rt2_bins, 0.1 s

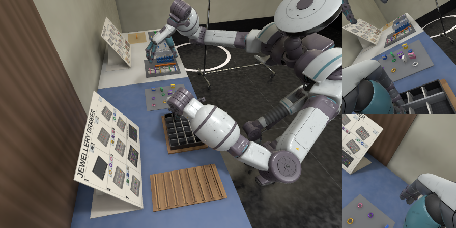R 746 -274 234, 0 0 -100, 100 0 0, 119, tips 21 -14 152, 30 130 154, 6 130 155. L 765 3 40, -2 -9 -100, -10 99 -9, 0, tips 22 -49 152, 25 -67 154, 9 -56 78. Base. Camera 966 719 742, -17 -71 -68, -96 28 -5

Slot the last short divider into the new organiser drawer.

0 128 128 128 128 128 128 0 128 128 128 128 128 128 128 128 128 128 128 128 128 128 128 255 128 128 128 128 128 128 128 128 128 128 128 128
